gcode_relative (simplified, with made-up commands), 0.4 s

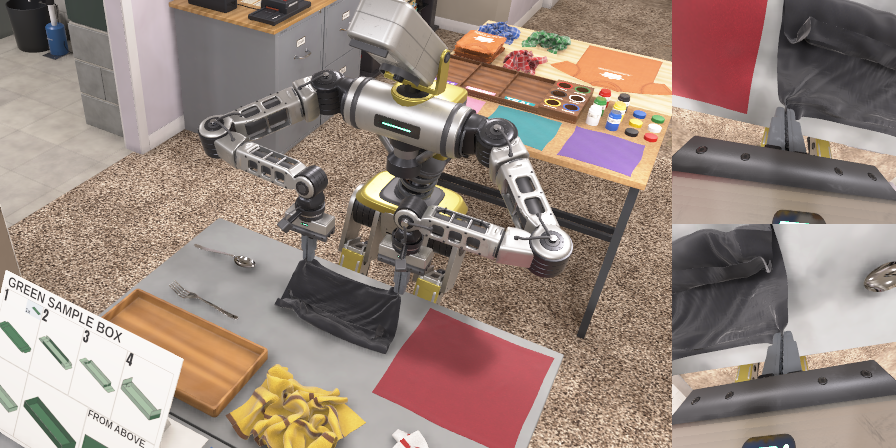R 321 -102 899, 0 0 -100, 5 -100 0, 2. L 305 137 899, 0 0 -100, 6 -100 0, 2. Base. Camera 1433 566 1952, -71 -38 -59, -50 86 5

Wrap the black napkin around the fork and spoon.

T1 G91 G1 X34.9 Y1.0 Z29.7 A0.0 B0.0 C0.0 S0.1
T2 G91 G1 X35.9 Y3.7 Z29.8 A0.0 B0.0 C0.0 S0.0
